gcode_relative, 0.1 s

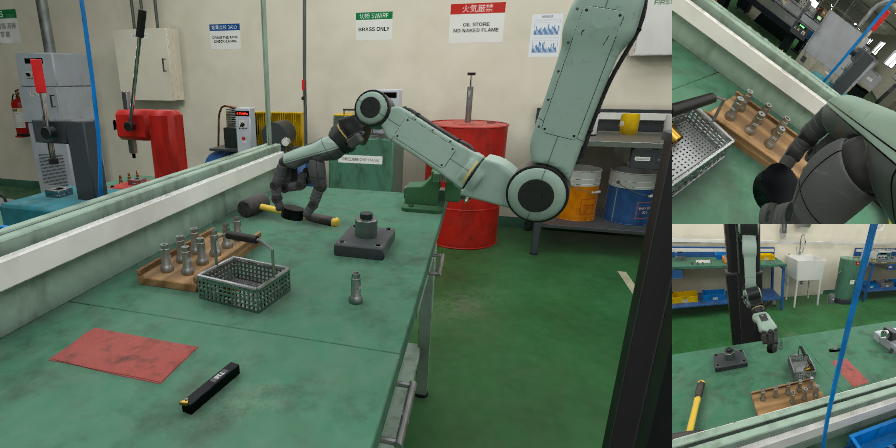R 621 -25 965, 19 7 -98, 98 6 19, 26, tips 20 26 149, 20 86 150, 8 54 76, -13 52 68. Camera 256 888 1235, 27 -91 -30, -96 -28 0

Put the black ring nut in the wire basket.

G91 G1 X12.0 Y19.0 Z-2.1 A1.7 B0.2 C-4.1 S10.3
